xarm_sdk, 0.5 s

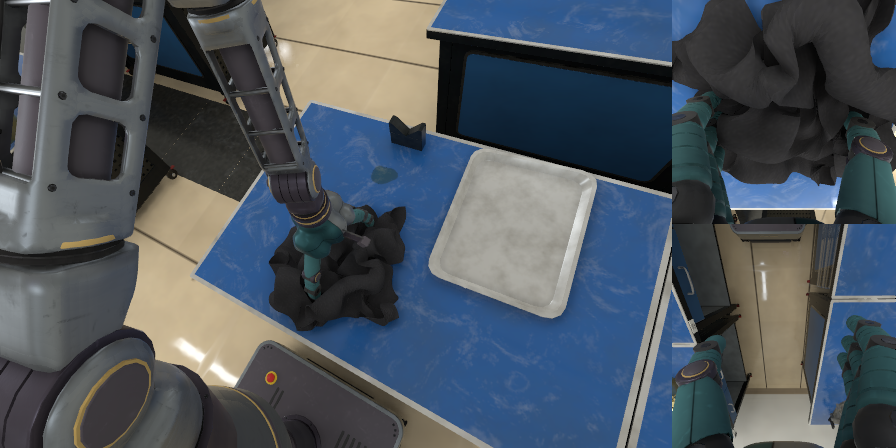R 713 116 348, 0 0 -100, 0 100 0, 202, tips 0 -119 232, 37 116 235, 0 116 235, -37 116 235. L 2 569 14, 0 0 -100, 0 -100 0, 202, tips 0 120 232, 37 -117 234, 0 -117 234, -37 -117 234. Camera 338 351 867, -39 30 -87, 85 48 -22
right.set_servo_cartesian([712.5, 115.9, 348.1, -179.9, -0.1, 180.0])
right.set_gripper_position(850)
right.move_thumb(0.0, -119.0, 232.1)
right.move_index(36.8, 116.3, 234.7)
right.move_middle(0.0, 116.3, 234.7)
right.move_ring(-36.8, 116.3, 234.7)
left.set_servo_cartesian([2.1, 568.8, 14.0, 179.9, 0.1, 0.0])
left.set_gripper_position(850)
left.move_thumb(0.0, 119.7, 231.8)
left.move_index(36.8, -117.0, 234.5)
left.move_middle(0.0, -117.0, 234.5)
left.move_ring(-36.8, -117.0, 234.5)

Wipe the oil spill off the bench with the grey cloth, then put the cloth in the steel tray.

right.set_servo_cartesian([712.4, 115.8, 348.2, -179.9, -0.1, 180.0])
left.set_servo_cartesian([2.3, 569.4, 12.6, 179.9, 0.1, 0.0])
left.set_gripper_position(713)
left.move_thumb(0.0, 92.2, 240.2)
left.move_index(36.9, -101.7, 239.2)
left.move_middle(0.0, -102.1, 239.1)
left.move_ring(-36.9, -102.1, 239.1)
